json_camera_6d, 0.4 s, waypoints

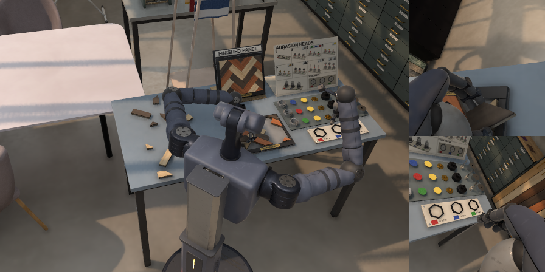R 581 -94 1757, -5 70 72, 52 -59 61, 96, tips 15 -12 123, 21 106 124, 4 106 125, -13 107 122, -28 104 102. L 210 11 2044, -5 70 71, -78 -47 40, 30, tips 14 -23 124, 23 -67 125, 6 -68 125, -10 -43 56, -22 -41 51. Base. Camera 1530, 5 -69 -72
{"right": {"position": [0.581, -0.094, 1.757], "rotation": [-0.851, -0.404, 0.337, 0.524, -0.595, 0.610], "gripper": 0.096, "thumb": [0.015, -0.012, 0.123], "index": [0.021, 0.106, 0.124], "middle": [0.004, 0.106, 0.125], "ring": [-0.013, 0.107, 0.122], "little": [-0.028, 0.104, 0.102]}, "left": {"position": [0.210, 0.011, 2.044], "rotation": [-0.618, 0.538, -0.573, -0.785, -0.472, 0.402], "gripper": 0.030, "thumb": [0.014, -0.023, 0.124], "index": [0.023, -0.067, 0.125], "middle": [0.006, -0.068, 0.125], "ring": [-0.010, -0.043, 0.056], "little": [-0.022, -0.041, 0.051]}, "base": [0.000, 0.000, 0.000]}

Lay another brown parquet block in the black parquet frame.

{"right": {"position": [0.581, -0.094, 1.757], "rotation": [-0.851, -0.404, 0.336, 0.524, -0.595, 0.610], "gripper": 0.096, "thumb": [0.015, -0.012, 0.123], "index": [0.021, 0.106, 0.124], "middle": [0.004, 0.106, 0.125], "ring": [-0.013, 0.107, 0.122], "little": [-0.028, 0.104, 0.102]}, "left": {"position": [0.257, 0.024, 2.055], "rotation": [-0.471, 0.620, -0.628, -0.881, -0.366, 0.299], "gripper": 0.016, "thumb": [0.016, -0.040, 0.120], "index": [0.023, -0.058, 0.123], "middle": [0.006, -0.061, 0.123], "ring": [-0.010, -0.043, 0.056], "little": [-0.021, -0.041, 0.052]}, "base": [0.000, 0.000, 0.000]}
